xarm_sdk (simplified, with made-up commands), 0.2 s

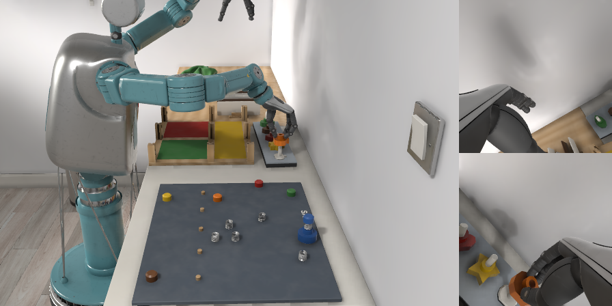R 605 -312 100, 2 -1 -100, 99 -10 2, 16, tips 16 31 124, 21 62 125, 4 63 125. L 562 81 413, 0 0 -100, -100 0 0, 96, tips 15 12 123, 21 -106 124, 4 -106 125. Base. Camera 103 -1614 652, 23 88 -41, 97 -25 0
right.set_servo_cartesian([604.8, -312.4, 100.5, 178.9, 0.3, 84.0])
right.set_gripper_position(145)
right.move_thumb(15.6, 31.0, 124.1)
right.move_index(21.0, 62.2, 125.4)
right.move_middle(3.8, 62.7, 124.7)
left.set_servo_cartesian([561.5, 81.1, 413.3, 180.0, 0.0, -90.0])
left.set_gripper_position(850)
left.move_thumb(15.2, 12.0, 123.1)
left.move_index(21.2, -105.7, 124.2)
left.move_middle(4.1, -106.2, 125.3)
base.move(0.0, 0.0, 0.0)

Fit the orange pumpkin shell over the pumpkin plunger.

right.set_servo_cartesian([604.8, -312.1, 97.5, 178.8, -0.7, 84.5])
right.set_gripper_position(13)
right.move_thumb(16.5, 38.5, 122.2)
right.move_index(20.7, 56.5, 123.7)
right.move_middle(4.0, 61.8, 124.7)
base.move(0.0, -0.1, 0.0)
